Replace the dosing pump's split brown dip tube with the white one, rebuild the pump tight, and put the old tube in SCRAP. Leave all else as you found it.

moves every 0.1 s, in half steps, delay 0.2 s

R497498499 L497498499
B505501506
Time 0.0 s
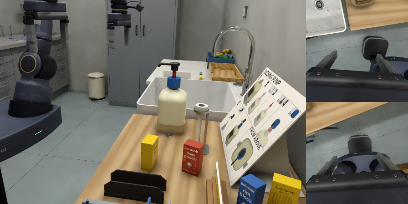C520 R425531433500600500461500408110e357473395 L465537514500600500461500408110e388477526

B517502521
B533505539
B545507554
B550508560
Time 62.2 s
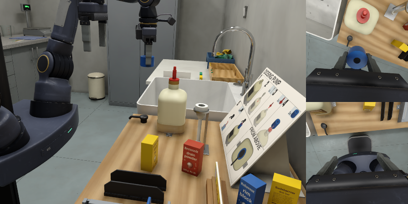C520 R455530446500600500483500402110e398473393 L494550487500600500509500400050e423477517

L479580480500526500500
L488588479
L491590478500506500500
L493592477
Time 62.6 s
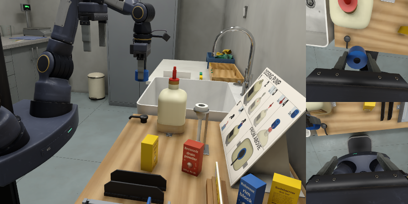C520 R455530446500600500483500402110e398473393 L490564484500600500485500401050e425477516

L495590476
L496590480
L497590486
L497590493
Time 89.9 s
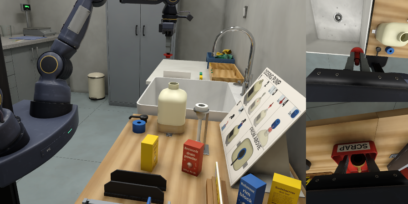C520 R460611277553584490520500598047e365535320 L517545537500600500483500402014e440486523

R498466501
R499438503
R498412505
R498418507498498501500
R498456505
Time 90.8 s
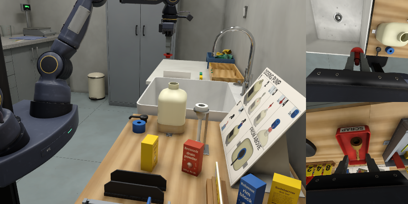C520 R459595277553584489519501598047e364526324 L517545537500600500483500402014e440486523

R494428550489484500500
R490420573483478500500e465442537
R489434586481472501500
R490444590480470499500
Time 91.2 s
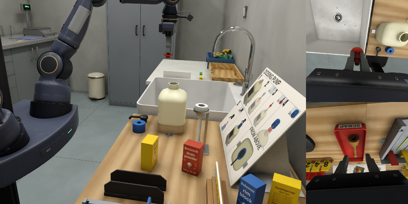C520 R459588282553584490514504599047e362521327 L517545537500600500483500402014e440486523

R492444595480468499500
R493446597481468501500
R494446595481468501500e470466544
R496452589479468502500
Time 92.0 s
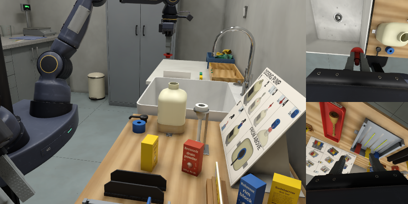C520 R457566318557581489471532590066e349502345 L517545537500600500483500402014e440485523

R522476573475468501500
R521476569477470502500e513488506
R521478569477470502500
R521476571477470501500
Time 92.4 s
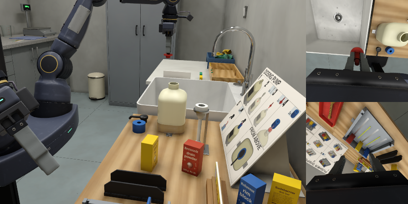C520 R461560334559580488452547574066e350499348 L517545537500600500483500402014e440485523

R521478571477470501500e519484505
R521478571477470501500
R521478571477470501500
R521478571477470501500e528484506
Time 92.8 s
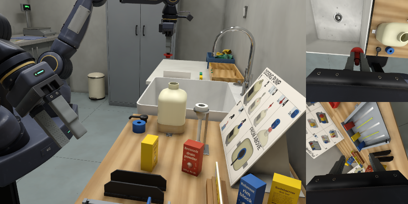C520 R465556346561579487439556556066e354496350 L517545537500600500483500402014e440485523

R520478572475468501500
R519478570477468502500
R521478569477468502500
R523476568477470501500
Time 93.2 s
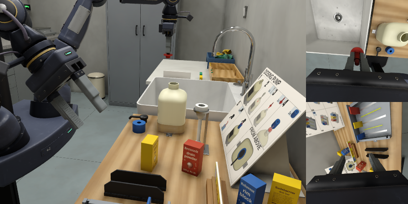C520 R471552363563577487428564528066e359492351 L517545537500600500483500402014e440486523

R521476571477470501500
R523482570475470501500
R527488569475470501500
R531496567474472499500
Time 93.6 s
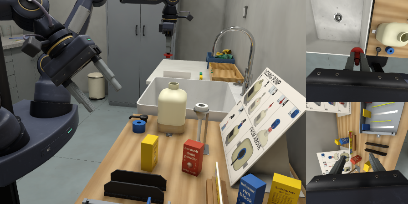C520 R475547377564576488424565500066e366487356 L517545537500600500483500402014e440486523

R535502568472472500500
R538506565472474500500
R537508563471474498500
R537510563473474498500e546474579
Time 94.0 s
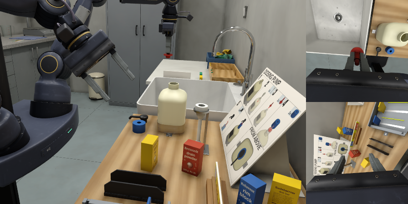C520 R482546391566574487426561472066e376479367 L517545537500600500483500402014e440485523

R537510563471472498500
R538510565472474500500
R540510564472474500500
R541510566472474500500
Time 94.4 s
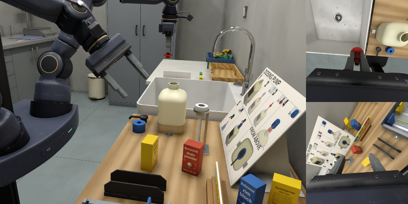C520 R491548405569571485434553446066e386474383 L517545537500600500483500402014e440485523

R538508565471472498500
R538508565471472498500
R540508564471472498500
R540508564472474500500
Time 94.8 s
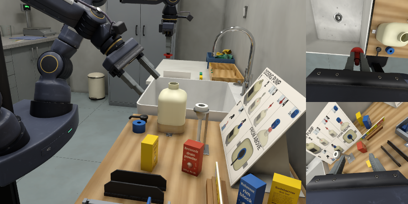C520 R500551418572568484446539426066e395473399 L517545537500600500483500402014e440485523

R541508566472474500500
R538508565473474498500
R540510564473474498500
R548516561472474500500
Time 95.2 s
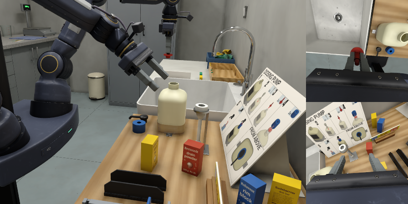C520 R509553432575564484462522410066e404475411 L517545537500600500483500402014e440485523

R558526550474476499500
R571542528485484500500
R576552507493492498500
R568548493
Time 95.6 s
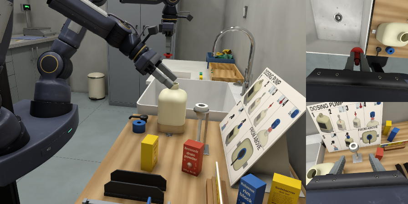C520 R519557445578561486479503402066e413481422 L517545537500600500483500402014e440485523

R548534490
R522516491
hold
hold
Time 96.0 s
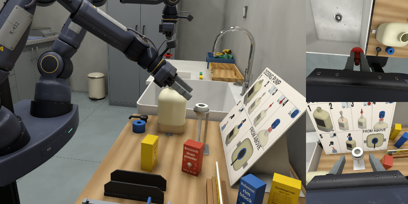C520 R533566445578561486483500401066e425489428 L518545537500600500483500402014e440485523

hold
hold
hold
R497498497
hold
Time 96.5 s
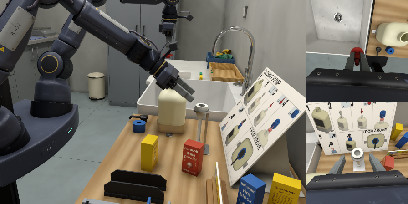C520 R534567445579560487483500401066e426489428 L517545537500600500483500402014e440485523

R499498496
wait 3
R507508497
R518518497500498500500
R526524494
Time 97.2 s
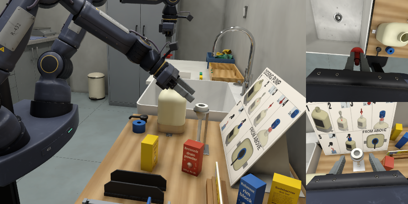C520 R534567445579560487483500401066e426489428 L517545537500600500483500402014e440485523

R528522493
R524518495
R520516496
R516512496500500500500
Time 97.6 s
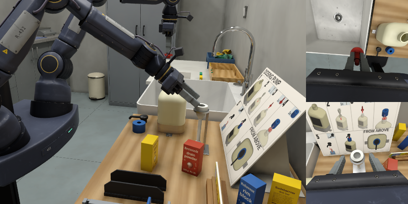C520 R539571444579560487484500401066e431493429 L517545537500600500483500402014e440485523

R511508496
R505504496
R501502497
hold
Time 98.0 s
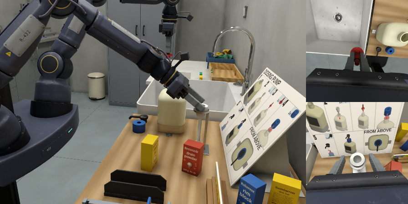C520 R543574443578561487483500401066e435496430 L517545537500600500483500402014e440485523

R499498498
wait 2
R499500498
R499500498500500500460
R499500498500500500460
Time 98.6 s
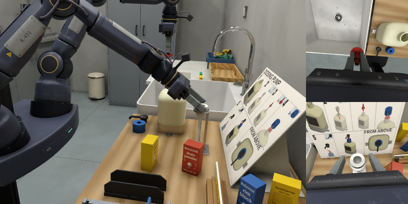C520 R544575443578561487484500401066e435497430 L517545537500600500483500402014e440485523

R497498499500500500460
hold
R497498497500500500460
R497498499500500500460
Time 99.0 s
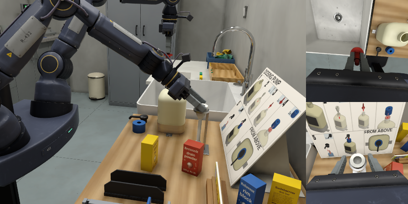C520 R544575443578561487484500401052e436497430 L517545537500600500483500402014e440485523

hold
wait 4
R497496497
R499492496
R499488498
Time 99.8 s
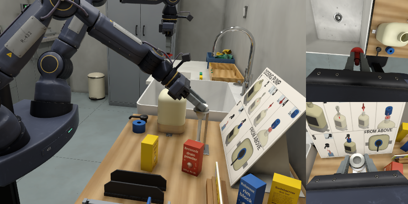C520 R544575443578561487484500401040e436497430 L517545537500600500483500402014e440485523

R497486499
R497484499
R497480497
R497476497
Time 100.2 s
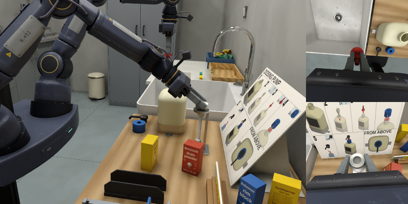C520 R544573443578561487484500401040e435496429 L517545537500600500483500402014e440485523

R497472497
R497466499
R497462499
R497458499
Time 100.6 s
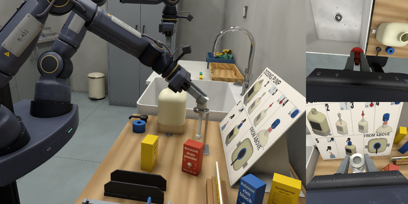C520 R544568443578561487484500401040e434494426 L517545537500600500483500402014e440485523

R497458497
R497472499
hold
hold
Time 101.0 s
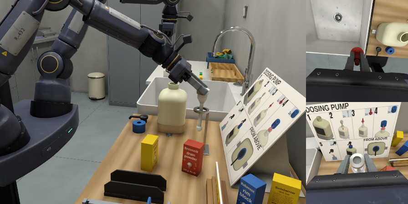C520 R544560443578561487484500401040e433492423 L517545537500600500483500402014e440485523

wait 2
R497484499
R497468499
R497448499
R497436499
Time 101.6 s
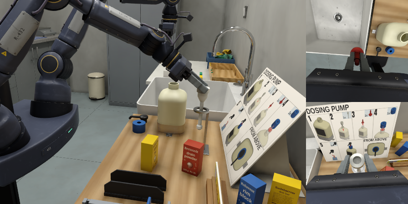C520 R544559443578561487484500401040e433491422 L517545537500600500483500402014e440485523

R497430499
R497430497
R497432497
R496432500
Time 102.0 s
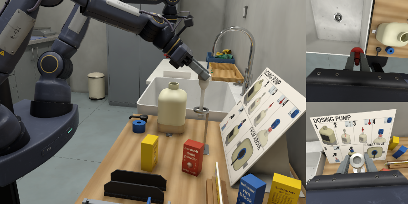C520 R544547443578561487484500401040e431489418 L517545537500600500483500402014e440485523

R492440512499498498500
R485444527
R478456543502494499500
R474466553502492499500
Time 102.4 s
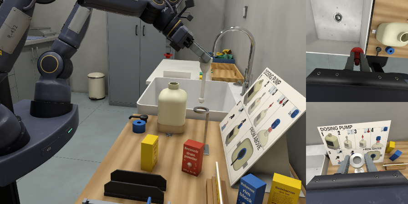C520 R544534444578561487484500401040e429487415 L517545537500600500483500402014e440485523

R473474556500492500500
R470474559500492500500
R469478557500492500500
R468480555500494500500
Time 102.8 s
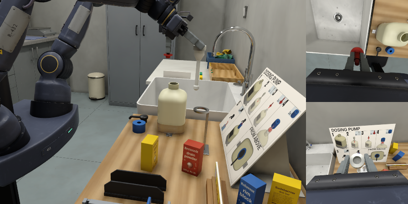C520 R539527455579560491489500401040e427486417 L517545537500600500483500402014e440485523

R470486559500492500500
R470492559500492500500
R468498560500492500500
R467500563500492500500
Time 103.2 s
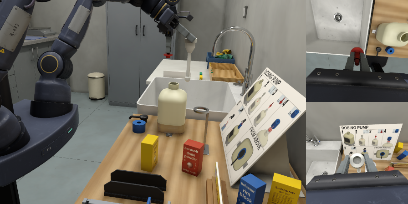C520 R533523467579561495494500400040e424486422 L517545537500600500483500402014e440485523

R468500560501492497500
R469500557502492499500
R473500547500494500500
R482500535500494500500
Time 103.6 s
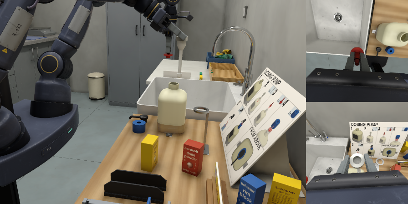C520 R527523480580560500500500400040e422486427 L517545537500600500483500402014e440485523

R488504520
R493506505
hold
hold
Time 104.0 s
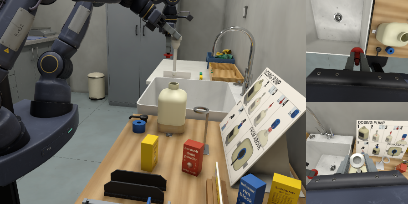C520 R523524488580560503504500400040e422487430 L517545537500600500483500402014e440485523

hold
R499506496
R500514496
R500522496
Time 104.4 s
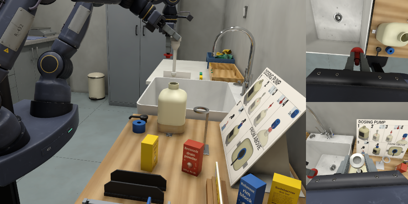C520 R523525488580560503504500400040e421487430 L517545537500600500483500402014e440485523

R499524498
R497528499e507504502
R497528499
R497534497
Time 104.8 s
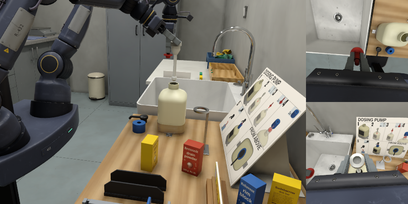C520 R524529488580560503504500400040e422487430 L517545537500600500483500402014e440485523

R497538499
R496546500
R497548499
R497552499
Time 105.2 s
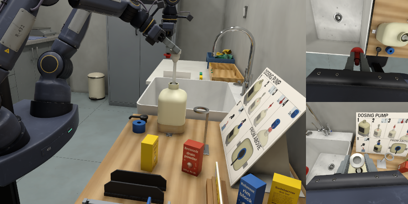C520 R524537488580560503504500400040e422488431 L517545537500600500483500402014e440485523

R497552497
R497548497
R497542497
R497538497
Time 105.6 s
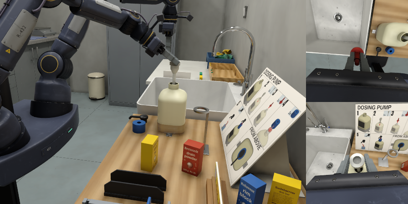C520 R524548488580560503504500400040e423490434 L517545537500600500483500402014e440485523

R497532499
R497526499
R497520499
hold
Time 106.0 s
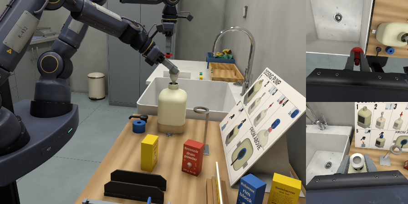C520 R524556488580560503504500400040e423491437 L517545537500600500483500402014e440485523

R497502497
hold
hold
R499502498
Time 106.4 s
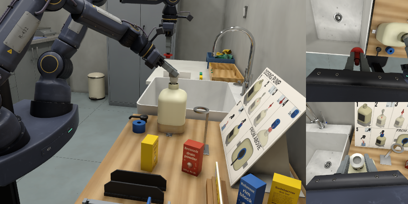C520 R524559488580561503504500400040e423492438 L517545537500600500483500402014e440485523

R500508500
R497512499
R497512499
R497512499
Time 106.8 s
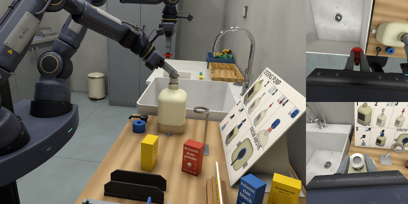C520 R524560488580560503504500400040e423492438 L517545537500600500483500402014e440485523

R497512499
R497510499
R497508497
R497508497
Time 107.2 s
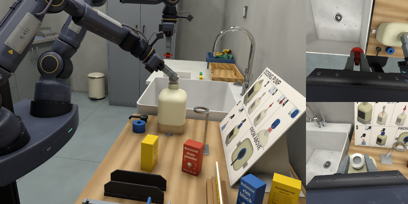C520 R524563488580560503504500400040e423493440 L517545537500600500483500402014e440485523

R497508499
R497506499
R497504499
R497504497
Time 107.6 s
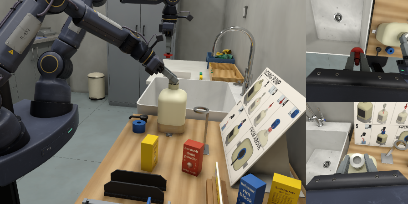C520 R524565488580561503504500400040e423494440 L517545537500600500483500402014e440485523

R497504499
hold
hold
hold
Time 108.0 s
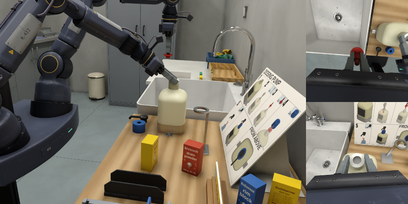C520 R524566488580560503504500400040e423494441 L517545537500600500483500402014e440485523

R497500499500500500526
hold
hold
hold
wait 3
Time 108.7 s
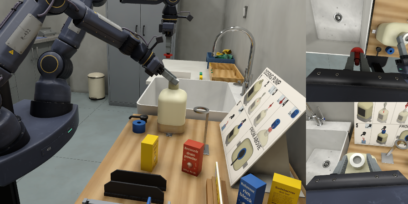C520 R524566488580561503504500400060e424495441 L517545537500600500483500402014e440485523

hold
R488490498
R473480498
R451462496
R432448490
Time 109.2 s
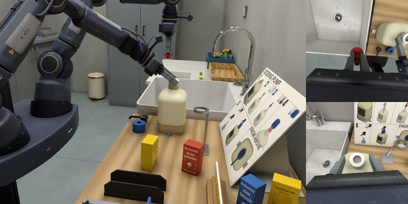C520 R523565488580561503504500400066e423494441 L517545537500600500483500402014e440485523

R422444477500498500500e448450454
R429456450500496500500
R451474446500496500500
R475490469
